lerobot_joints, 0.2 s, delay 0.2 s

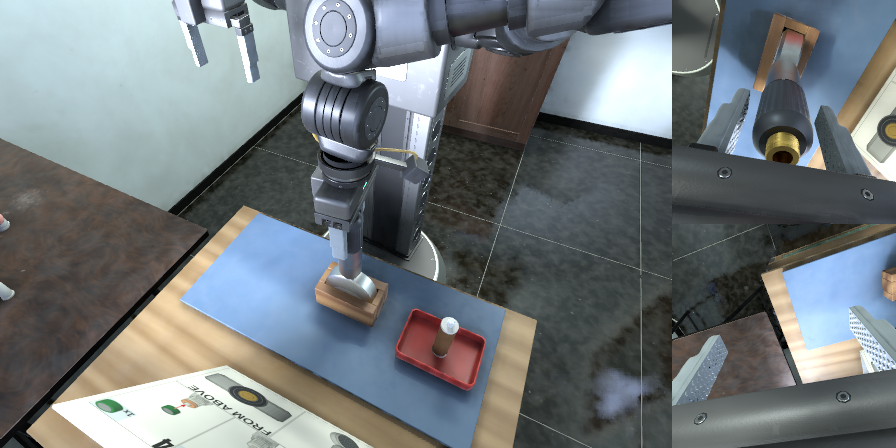R joints 128 20 -84 124 -84 40 -162, 370 -113 356, 0 0 -100, 0 100 0, 110. L joints 119 26 -114 118 -69 18 102, 465 185 204, 0 0 -100, 98 20 0, 60. Torso joints 689. Camera 761 380 623, -54 -40 -74, -55 83 -4
{"right_j1.pos": 128.1, "right_j2.pos": 20.0, "right_j3.pos": -84.2, "right_j4.pos": 124.0, "right_j5.pos": -83.6, "right_j6.pos": 40.0, "right_j7.pos": -161.8, "right_grip.pos": 100, "left_j1.pos": 119.3, "left_j2.pos": 26.0, "left_j3.pos": -114.0, "left_j4.pos": 117.9, "left_j5.pos": -68.5, "left_j6.pos": 18.2, "left_j7.pos": 101.6, "left_grip.pos": 54, "t1.pos": 689.5}

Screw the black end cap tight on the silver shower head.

{"right_j1.pos": 128.1, "right_j2.pos": 20.0, "right_j3.pos": -84.2, "right_j4.pos": 124.0, "right_j5.pos": -83.6, "right_j6.pos": 40.0, "right_j7.pos": -161.8, "right_grip.pos": 100, "left_j1.pos": 119.3, "left_j2.pos": 26.1, "left_j3.pos": -114.0, "left_j4.pos": 118.1, "left_j5.pos": -68.6, "left_j6.pos": 18.1, "left_j7.pos": 101.7, "left_grip.pos": 4, "t1.pos": 689.5}
